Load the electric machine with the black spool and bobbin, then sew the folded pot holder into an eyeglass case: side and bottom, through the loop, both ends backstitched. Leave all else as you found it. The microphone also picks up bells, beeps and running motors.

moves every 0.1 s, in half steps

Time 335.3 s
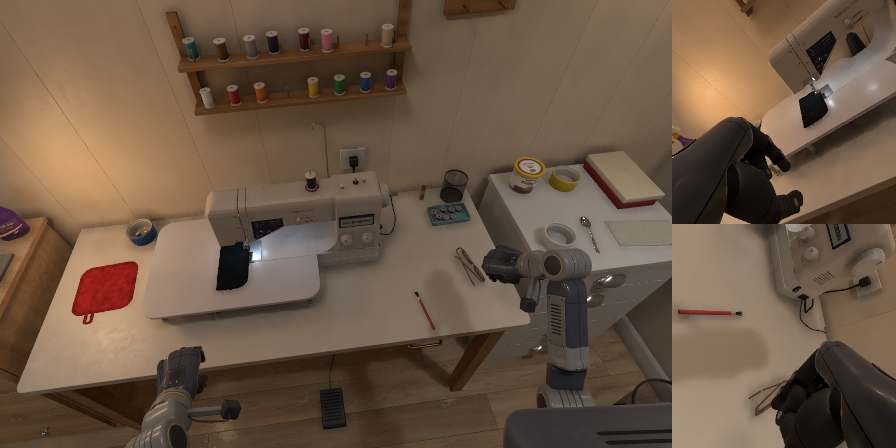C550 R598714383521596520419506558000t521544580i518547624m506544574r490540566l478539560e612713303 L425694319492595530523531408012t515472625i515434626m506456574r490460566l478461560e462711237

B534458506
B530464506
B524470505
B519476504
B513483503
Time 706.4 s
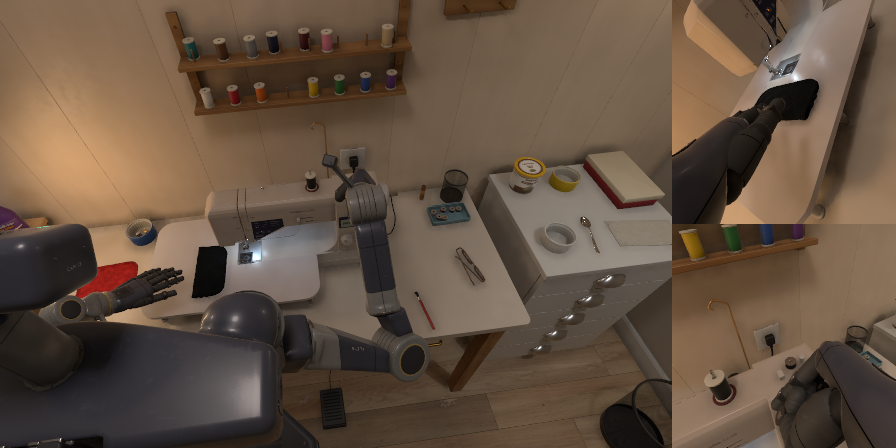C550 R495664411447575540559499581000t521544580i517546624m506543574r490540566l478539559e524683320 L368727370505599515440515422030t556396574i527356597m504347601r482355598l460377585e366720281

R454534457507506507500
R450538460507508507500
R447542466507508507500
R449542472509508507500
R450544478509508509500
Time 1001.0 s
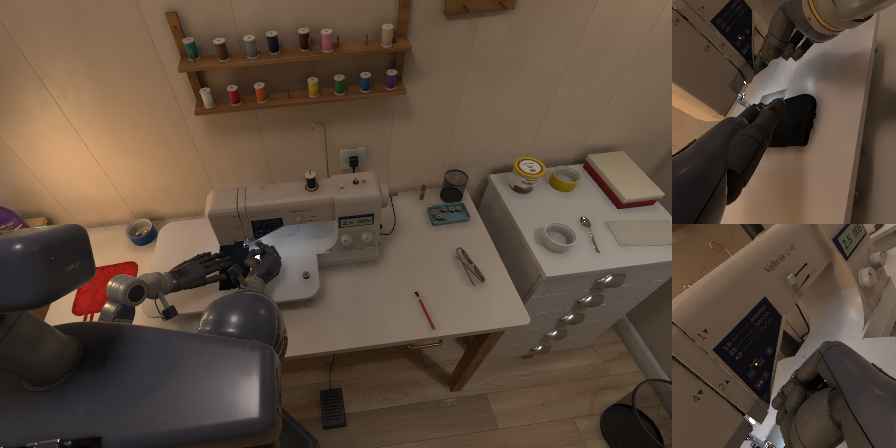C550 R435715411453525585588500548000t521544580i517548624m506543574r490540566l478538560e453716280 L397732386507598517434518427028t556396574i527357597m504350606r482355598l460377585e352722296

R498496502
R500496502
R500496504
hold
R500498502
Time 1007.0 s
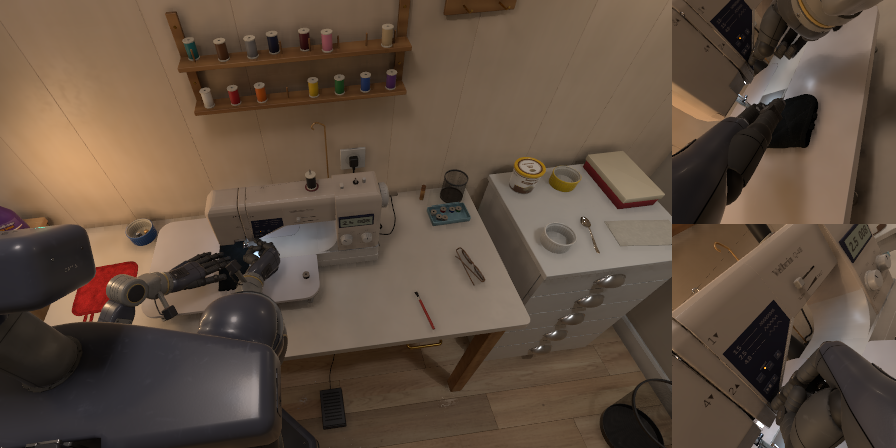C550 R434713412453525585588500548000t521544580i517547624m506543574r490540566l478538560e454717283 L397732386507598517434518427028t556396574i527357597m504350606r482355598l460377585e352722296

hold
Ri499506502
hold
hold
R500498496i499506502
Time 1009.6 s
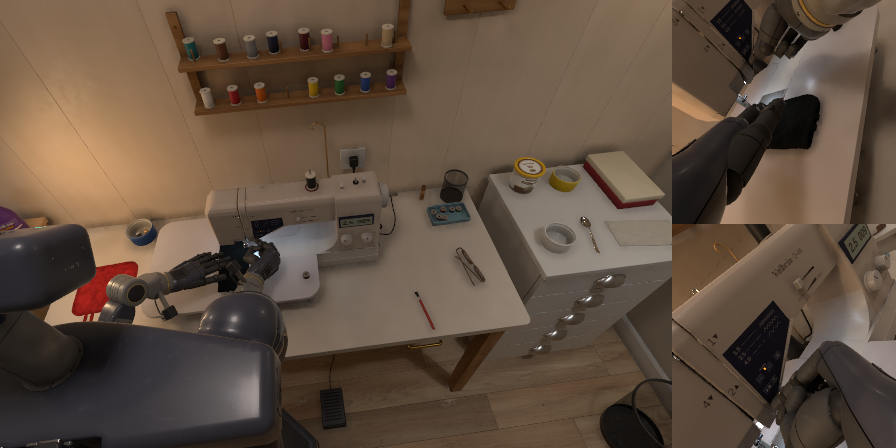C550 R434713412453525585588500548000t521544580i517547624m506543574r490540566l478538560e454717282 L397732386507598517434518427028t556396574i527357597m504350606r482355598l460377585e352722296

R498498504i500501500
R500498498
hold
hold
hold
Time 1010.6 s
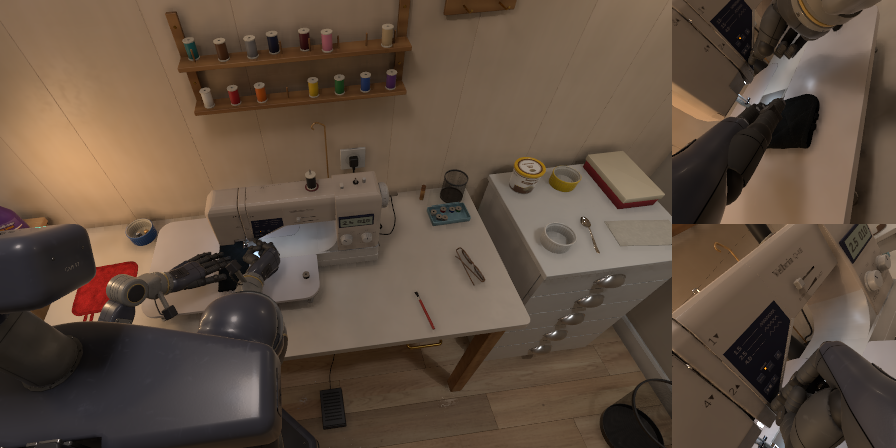C550 R434713412453525585588500548000t521544580i518546624m506543574r490540566l478538560e454717283 L397732386507598517434518427028t556396574i527356597m504350606r482355598l460377585e352722296

Ri499505502
hold
R500500496
R501500490
R502500486
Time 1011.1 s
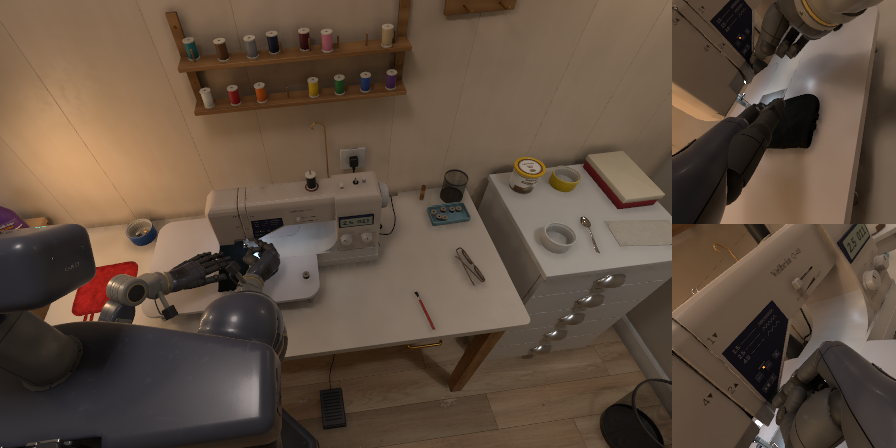C550 R434713411453525585588500548000t521544580i517550625m506543574r490540566l478538560e453716282 L397732386507598517434518427028t556396574i527357597m504350606r482355598l460377585e352722296

R502502486i500499500
R501500488i500498499
hold
Ri500499500
hold
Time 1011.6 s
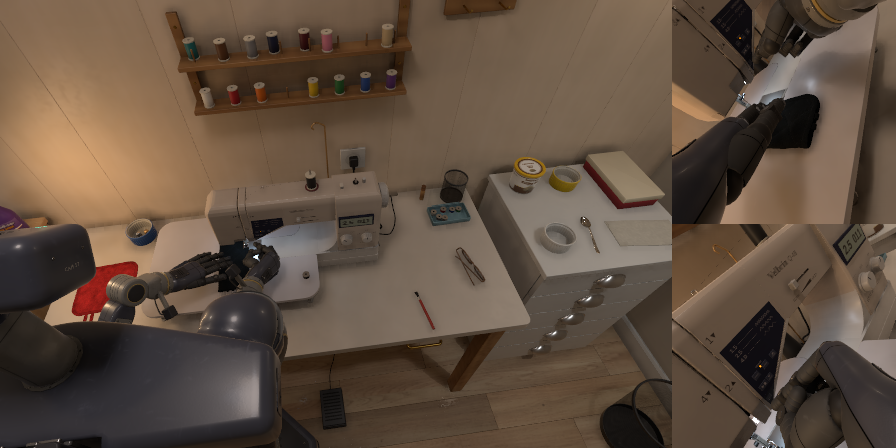C550 R434713410453525585588500548000t521544580i517547624m506543574r490540566l478538560e453715279 L397732386507598517434518427028t556396574i527357597m504350606r482355598l460377585e352722296

hold
R500498502
R501496510
R500496514
R500496514
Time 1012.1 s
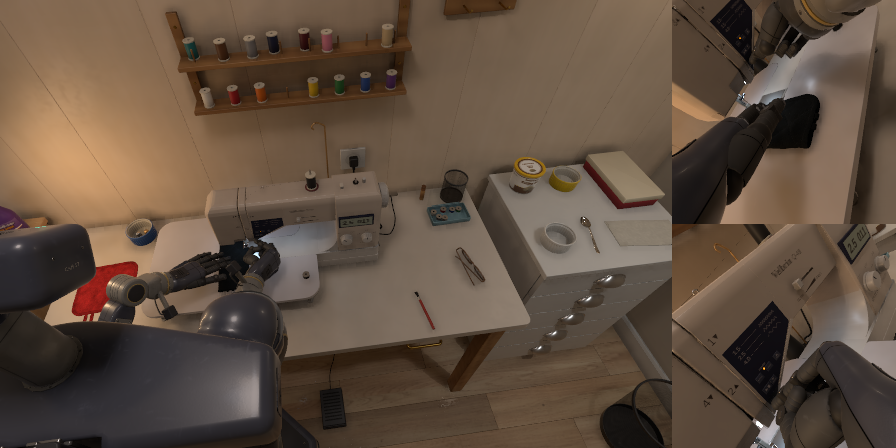C550 R434713412453525585588500548000t521544580i517547624m506543574r490540566l478538560e454716282 L397732386507598517434518427028t556396574i527357597m504350606r482355598l460377585e352722296

R499496510
hold
hold
hold
hold
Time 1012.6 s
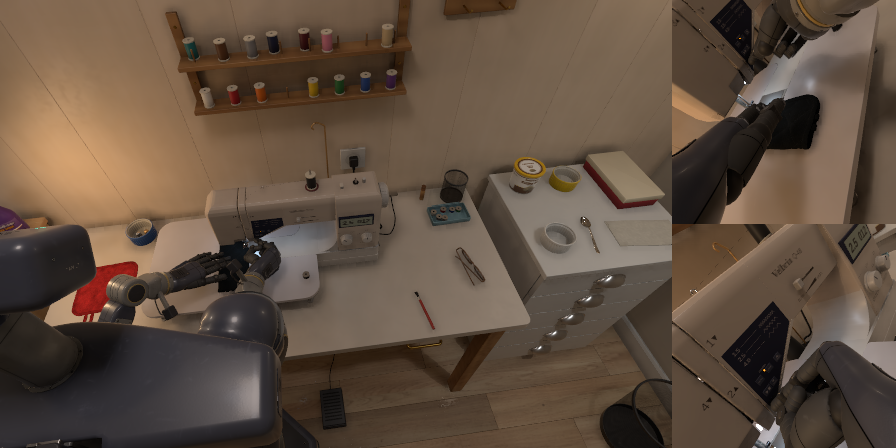C550 R435713413454525585588500548000t521544580i518545624m506543574r490540566l478538560e454717283 L397732386507598517434518427028t556396574i527357597m504350606r482355598l460377585e352722296

Ri499503501
R496496498
R497498490i499504501
R500500486
R500502482i500503501
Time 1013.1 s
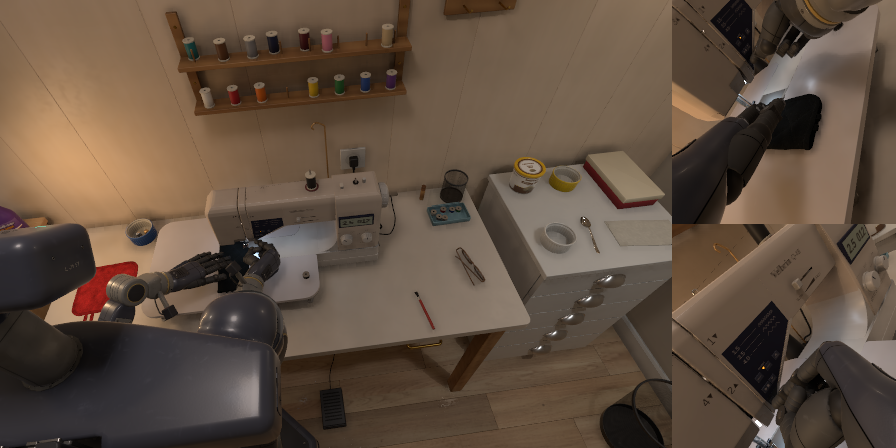C550 R434713411453525585588500548000t521544580i517549625m506543574r490540566l478538560e453716281 L397732386507598517434518427028t556396574i527357597m504350606r482355598l460377585e352722296

R502502486i500500501
Ri500499500
Ri500498499
hold
hold
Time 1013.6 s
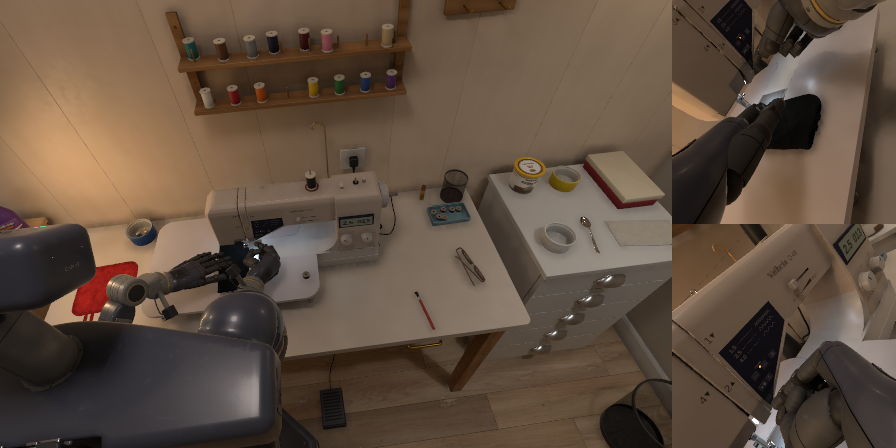C550 R434714410453525585588500548000t521544580i517548624m506543574r490540566l478538560e453715279 L397732386507598517434518427028t556396574i527357597m504350606r482355598l460377585e352722296

R500498496
hold
R500496496 L501500492
R500496496 L500500484
R501494494500500502500 L498500480500502500500
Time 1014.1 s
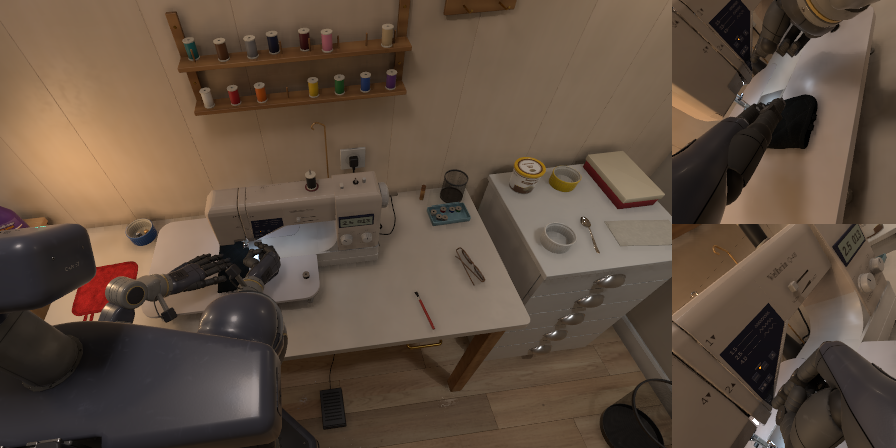C550 R434713409453525585588500548000t521544580i517548624m506543574r490540566l478538560e453715279 L397732384508598517434518427028t556396574i527357597m504350606r482355598l460377585e353722294

R503492494 L498500478
R502492496 L498500478498502502500
R502492496502500500500 L499500476498502502500
R502492498 L499502476498504502500
R502492498 L500504478
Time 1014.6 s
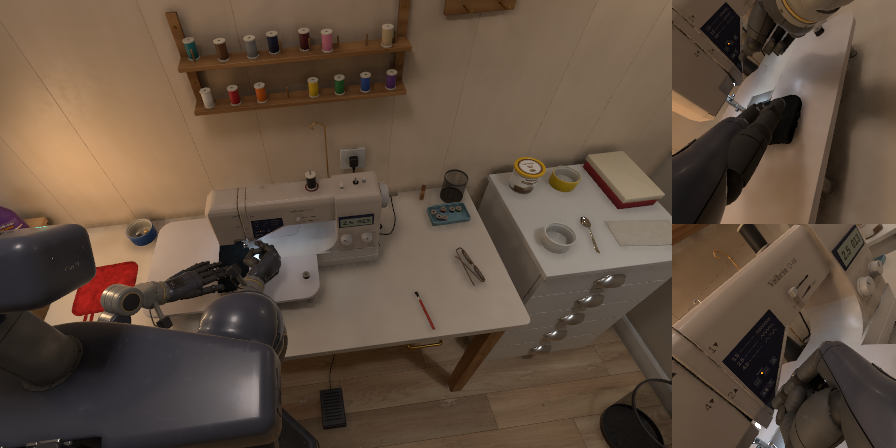C550 R435711409453524585588501548000t521544580i517548624m506543574r490540566l478538560e453715278 L397733378507599515432516429028t556396574i527357597m504350606r482355598l460377585e355721288

R502492500 L500508482
R504494500 L502510484
R504494500 L501512488
R502494500 L501514490
L501510494
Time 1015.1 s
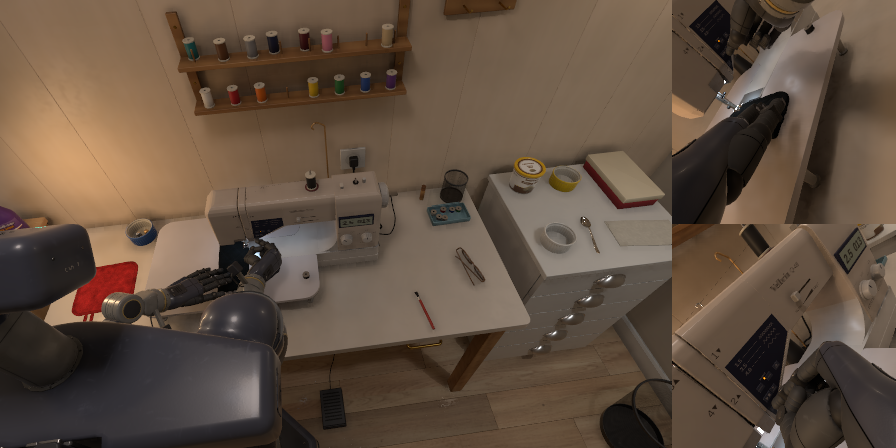C550 R436710409453524585588501548000t521544580i517548624m506543574r490540566l478538560e453715279 L397736375507599515432516429028t556396574i527357597m504350606r482355598l460377585e358720282

hold
L500500498
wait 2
R500498498 L500502498
L500504498
L500506498
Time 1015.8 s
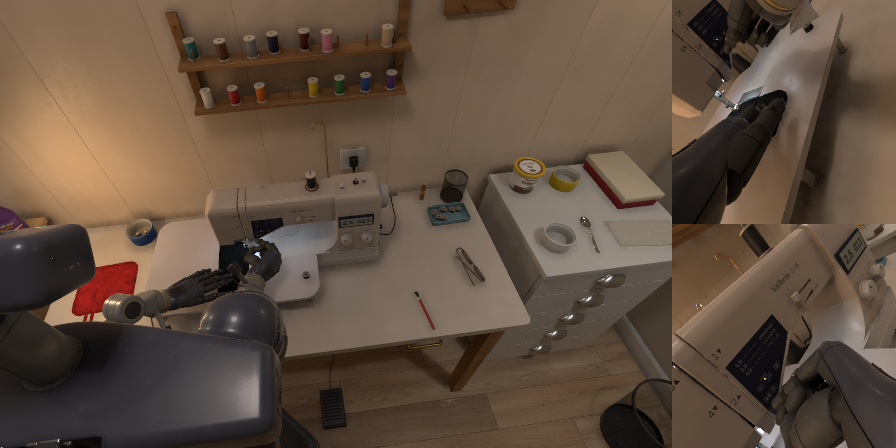C550 R436710409453524585588501548000t521544580i517548624m506543574r490540566l478538560e453715279 L397737375507599515432516429028t556396574i527357597m504350606r482355598l460377585e359720281

L500506498m500501500
L500508498m500497495
Lm500500499
Lm501496494
Lm501499497
Lm501499496
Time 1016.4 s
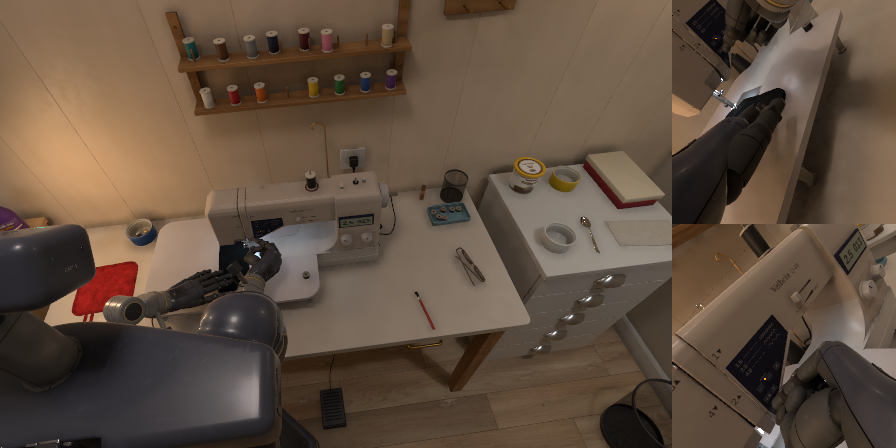C550 R436709409453524585588501548000t521544580i517548624m506543574r490540566l478538560e453715279 L397738375507598516432517429029t556396574i527356597m504348604r482355598l460377585e359720280

Lm500499496
Lm500498493
Lm500498495
Lm500498499
Lm500497499
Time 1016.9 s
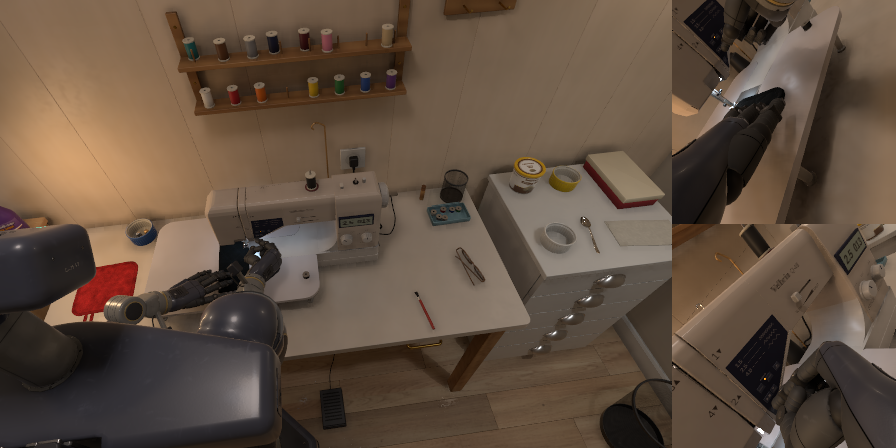C550 R436710409453524585588501548000t521544580i517548624m506543574r490540566l478538560e453715279 L397738375507599515432516429030t556396574i527356596m505345597r482355598l460377585e359720280

Lm500502505
hold
Li500501501
L500502498
hold
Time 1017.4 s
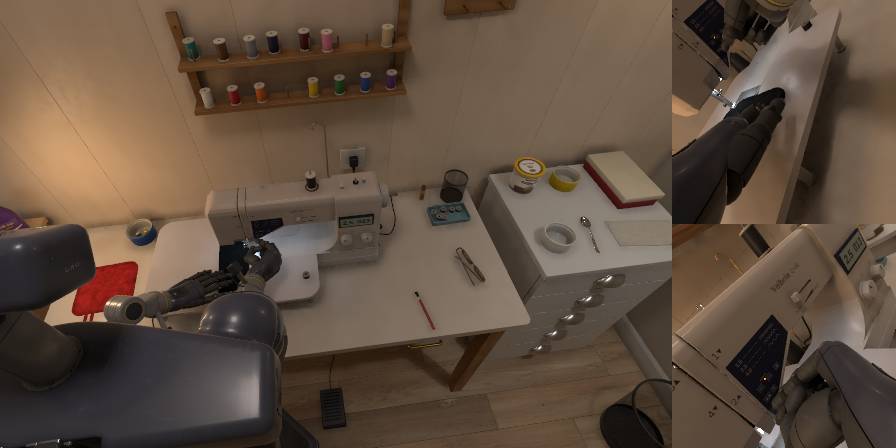C550 R436709409453524585588501548000t521544580i517548624m506543574r490540566l478538560e453715279 L397738375507599515432516429030t556396574i527357597m505346601r482355598l460377585e359720280

L500504498
L500504498
L500504498
Li500501502m500501502
hold
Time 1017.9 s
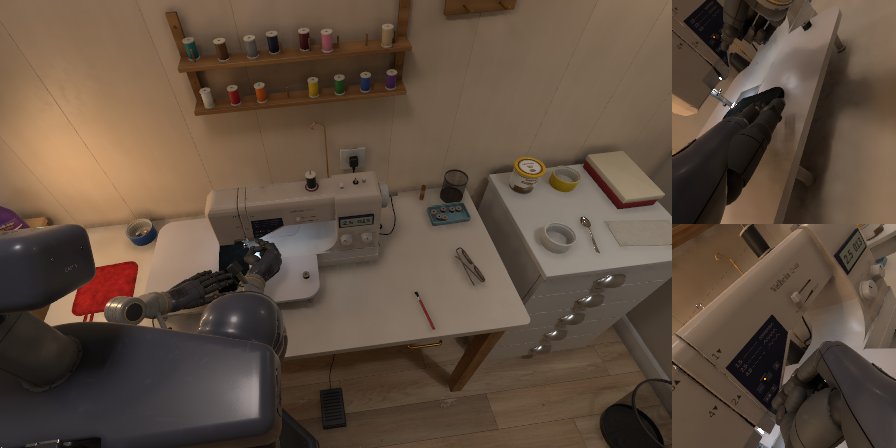C550 R436709409453524585588501548000t521544580i517548624m506543574r490540566l478538560e453715279 L397739375508598516432517429031t556396574i527356596m505345601r482355598l460377585e360720280

hold
hold
R499498506 Li500503503
R499498512
R501498512 Li500502502m499502501
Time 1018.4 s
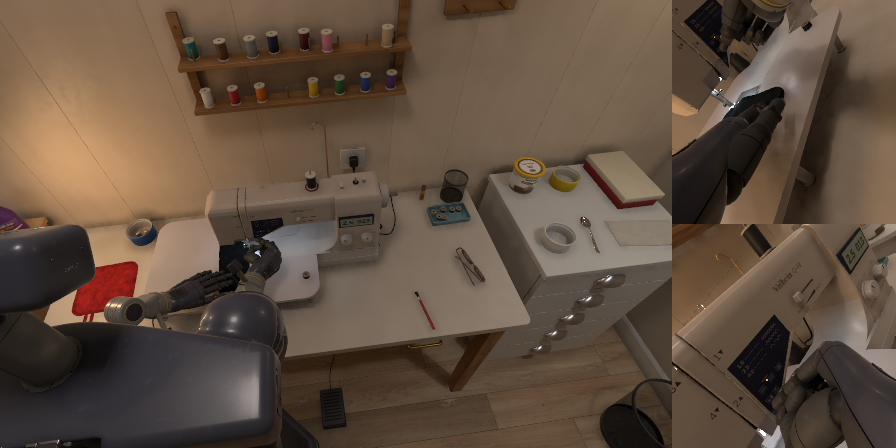C550 R436709411453524585588501548000t521544580i517548624m506543574r490540566l478538560e454716281 L397739375508598516432517429030t556396574i527356596m505346601r482355598l460377585e360720280

R499500510 Li500502502
R499500506i499503501 Lm499502502
Ri499504502 L498502500i500503502m500502502
R498498496i499504502 L498502502i501503503
R501498490i499503501 L498502504498502502500m500502502
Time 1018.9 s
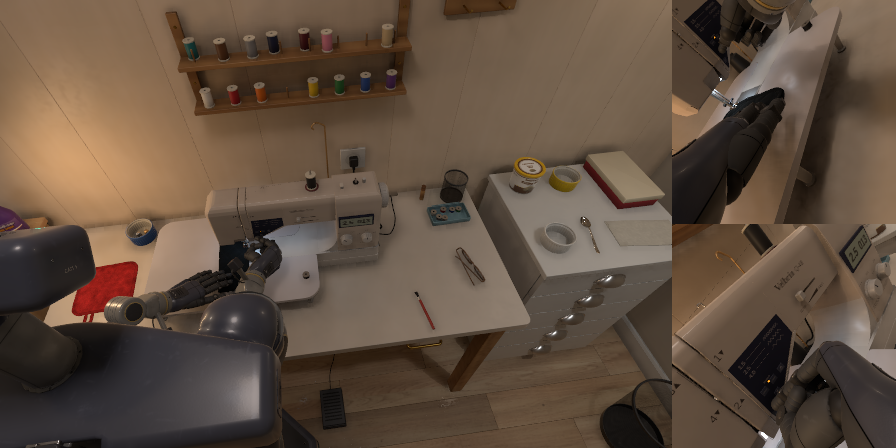C550 R436709412453524585588501548000t521544580i517548625m506543574r490540566l478538560e454716282 L397738375508598516432517429029t556396574i527357596m504347601r482355598l460377585e359720280

R501500490i500501500
Ri500499500 L498504502
Ri500502501
Ri500501500 L498502500
L498502502i500502503
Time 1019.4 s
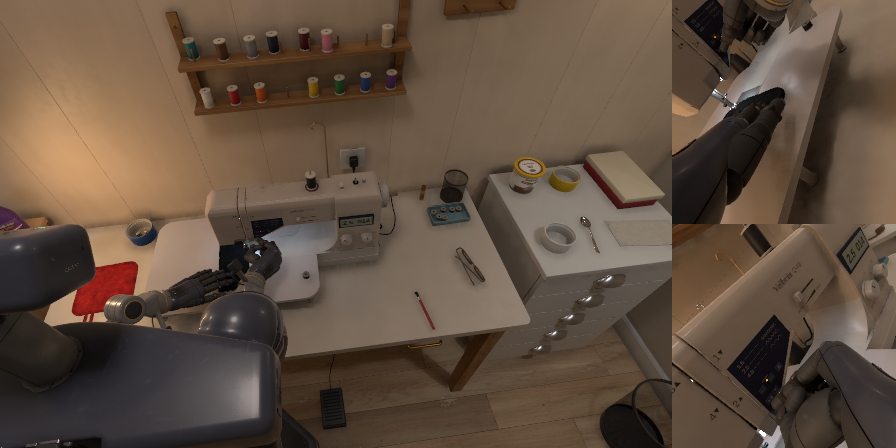C550 R436709411453524585588501548000t521544580i517547624m506543574r490540566l478538560e454716281 L397738376508598516431517429029t556396574i527357597m505347602r482355598l460377585e359720281

Ri500501500 Lm499501502
Ri500502501 L498504500
L498504500
hold
Ri499501500 L498504502498502502500i499502502
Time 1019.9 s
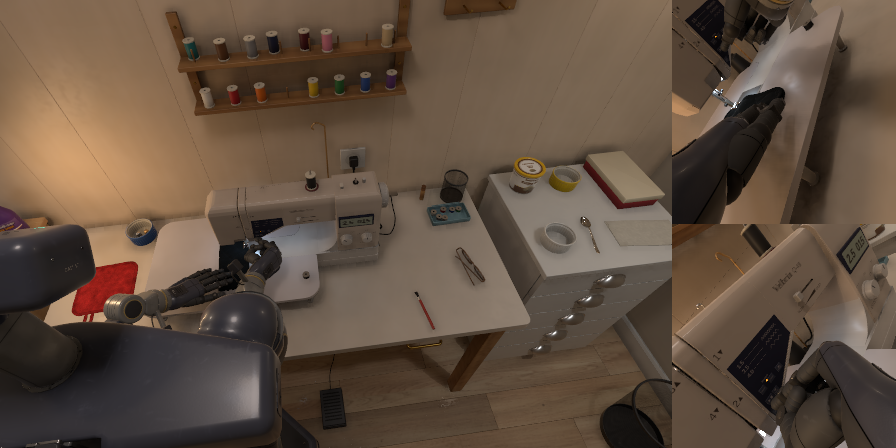C550 R436709411453524585588501548000t521544580i518547624m506543574r490540566l478538560e454716281 L396738376508598516431517429030t556396574i527356597m504346602r482355598l460377585e359720282

Lm499502502
L498504502
hold
L498504502i500502503
L498502502m500502502
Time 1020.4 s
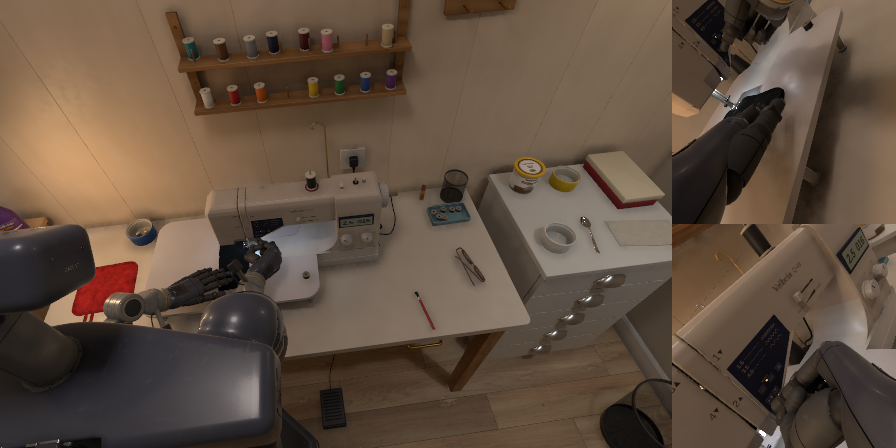C550 R436709411453524585588501548000t521544580i518546624m506543574r490540566l478538560e454716281 L396738377508598516430517430030t556396574i527356597m504347602r482355598l460377585e358720283

L498502502
L498504502i500502502
Ri500502501 L498504502i499501501
L498504502i499502501
Li499503502
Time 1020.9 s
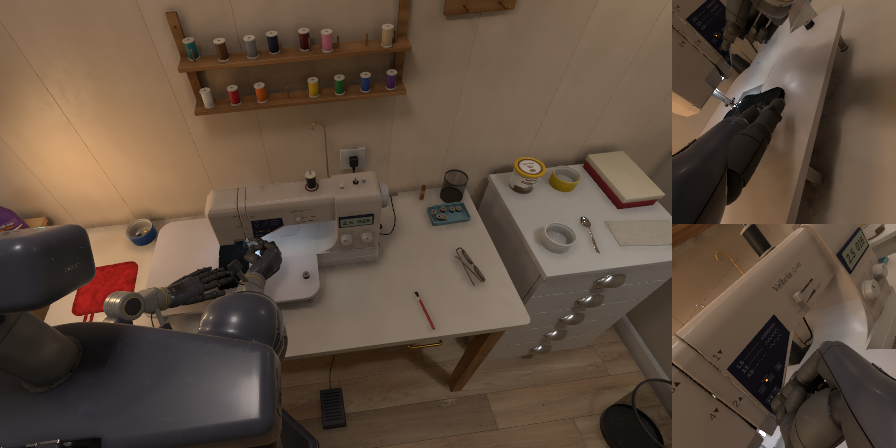C550 R436709411453524585588501548000t521544580i518547624m506543574r490540566l478538560e454716281 L396738378508598516430517430030t556396574i527356596m504347602r482355598l460377585e358721284

L498502502
L498502502
L498504502498502502500
L498504502i500502503
L498504502i500502503
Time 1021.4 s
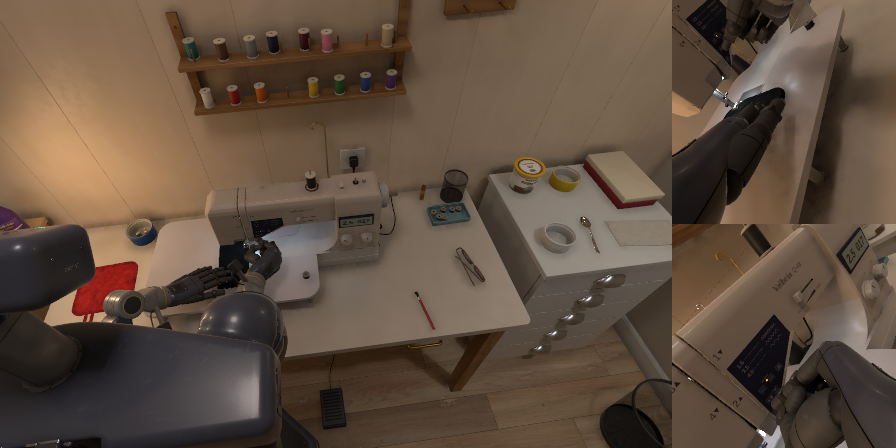C550 R436709411453524585588501548000t521544580i518547624m506543574r490540566l478538560e454716281 L396738378509598516430517431029t556396574i527357597m504347602r482355598l460377585e358721285

L498504502i500502503
L498504504
hold
L498504502
hold
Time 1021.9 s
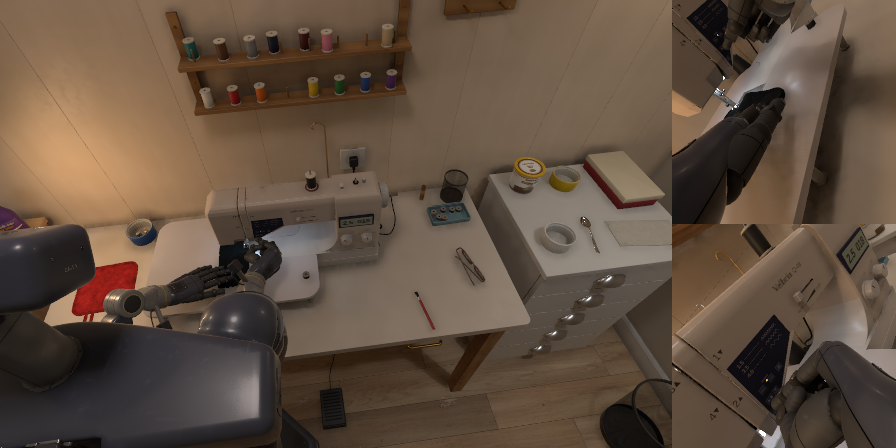C550 R436709411453524585588501548000t521544580i518547624m506543574r490540566l478538560e454716281 L396738379509598516430517431029t556396574i527357597m504347602r482355598l460377585e357721285

L496504502
R500498500
R499498506 L498504502
R499500510 L498504502m499501502
R499500508 L498504504
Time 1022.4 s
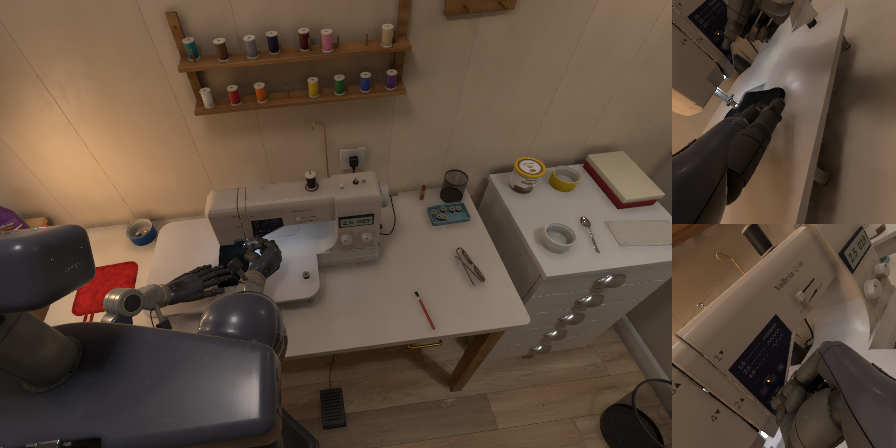C550 R436709412453524585588501548000t521544580i518547624m506543574r490540566l478538560e454717282 L395738380509598516430517431030t556396574i527357597m504346602r482355598l460377585e357721286

hold
R498498496i499502501 L498504502498502504500i499502503
R499498490
R501500488i499502501 L498504500498500502500
R501500488 Lm500502502
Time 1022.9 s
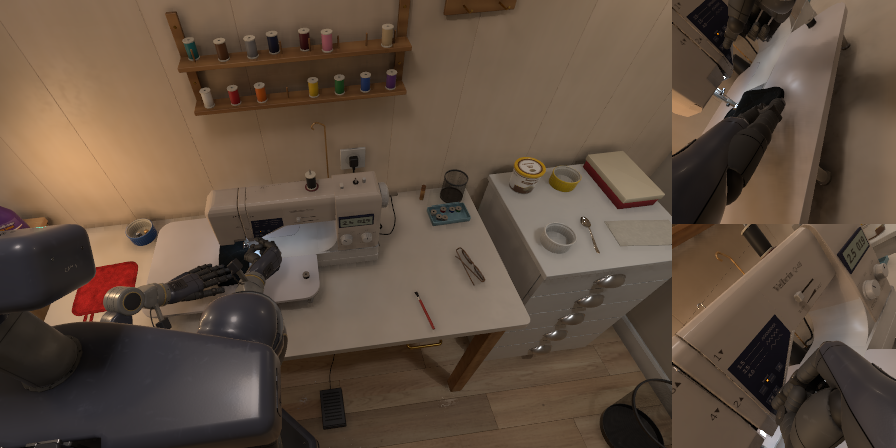C550 R436709411453524585588501548000t521544580i517548625m506543574r490540566l478538560e454716281 L395739380509598516429517432030t556396574i526356597m504346602r482355598l460377585e356721287

R501498492i500499500 Li500503502
hold
hold
Li500502502m500502502
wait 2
L498502498i500502503
R500500498 L500502496
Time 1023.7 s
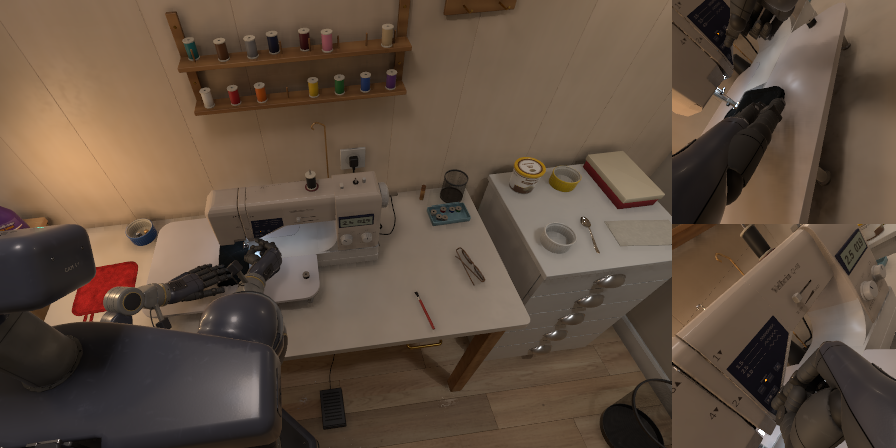C550 R436709410453524585588501548000t521544580i517548624m506543574r490540566l478538560e453715280 L395739380509598515429517432030t556396574i527356596m504346602r482355598l460377585e356721287

Lm501503503
L501502494
hold
L498504496
L498504496
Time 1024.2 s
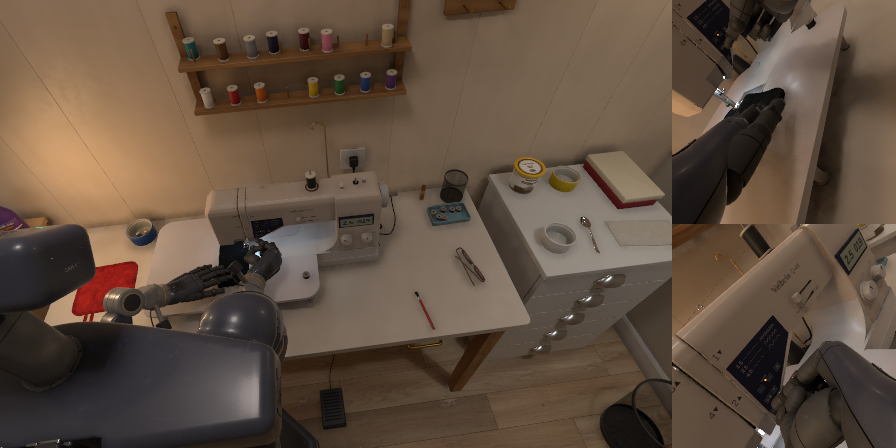C550 R436709410453524585588501548000t521544580i517548624m506543574r490540566l478538560e453715280 L395738380509598515429517431029t556396574i526357597m504347602r482355598l460377585e357721286

Lm501502502
hold
hold
R500498504
R499498510
R499500512 Lm500501502
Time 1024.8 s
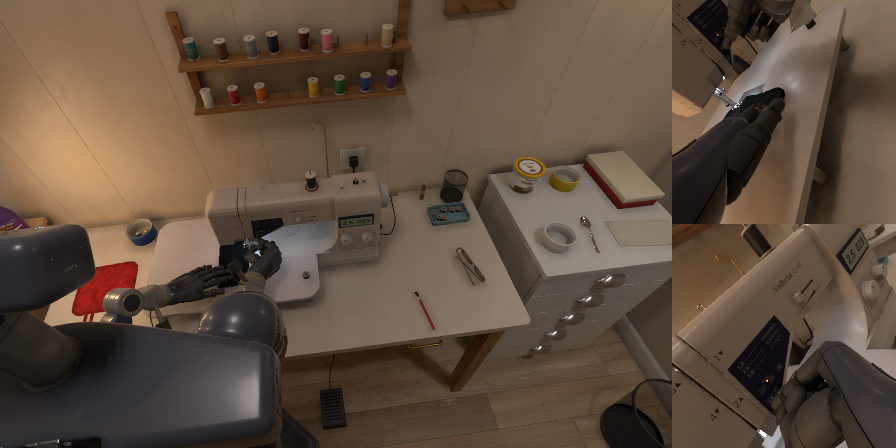C550 R436709411453524585588501548000t521544580i517548624m506543574r490540566l478538560e454716281 L395738379509598515429517432029t556396574i527357597m505347602r482355598l460377585e357721286

R497500510
R497498506
R498498502
R498498496 L500504500i501502502
R499498490 L500504502m501502502
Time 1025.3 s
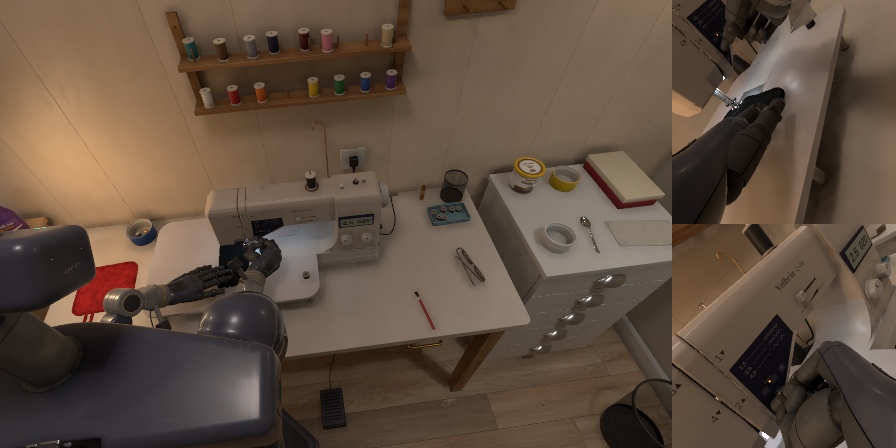C550 R436709412453524585588501548000t521544580i517546624m506543574r490540566l478538560e454717282 L395738379509598515429517431030t556396574i527357597m504346602r482355598l460377585e357721286

R501500492
Ri500501500
L500504500
Li499502503
L498504500
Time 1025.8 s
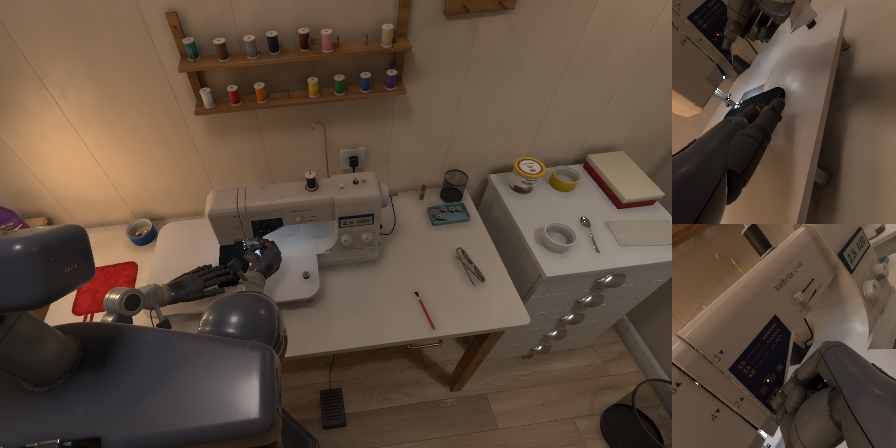C550 R436709411453524585588501548000t521544580i517548624m506543574r490540566l478538560e454716281 L395738380509598516429517432030t556396574i527356597m505347602r482355598l460377585e357721286

L498502500m500502502
hold
L498502502m499502502
Li499502502m499501502
L498504502
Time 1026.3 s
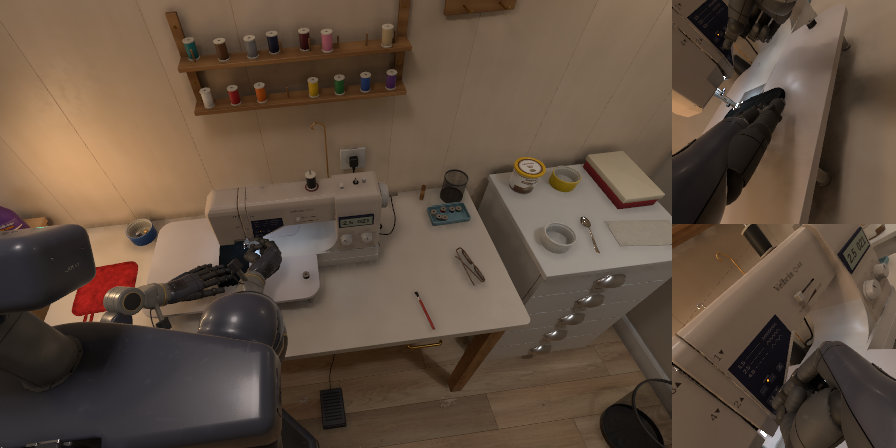C550 R436709411453524585588501548000t521544580i517548624m506543574r490540566l478538560e454716281 L395738380509598515429517432029t556396574i527357597m505347602r482355598l460377585e356721287

hold
Lm500501501
hold
L500502500
Li499503502m500502502
